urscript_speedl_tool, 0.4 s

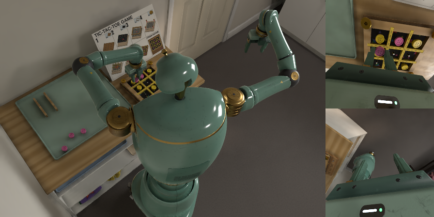R 538 1092 1056, 0 100 1, 100 0 6, 75. L -81 1288 992, -1 100 -1, 80 1 61, 27. Base. Camera 1386, 5 85 53, 100 -5 0

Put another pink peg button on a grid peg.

speedl(in_tool([0.000, 0.000, 0.000, 0.00, 0.00, 0.00]), a=5) # right
rq_move(81) # right
speedl(in_tool([-0.034, 0.192, 0.003, 0.01, 0.00, -0.11]), a=5) # left
rq_move(207) # left
set_base([0.000, 0.000, 0.000])
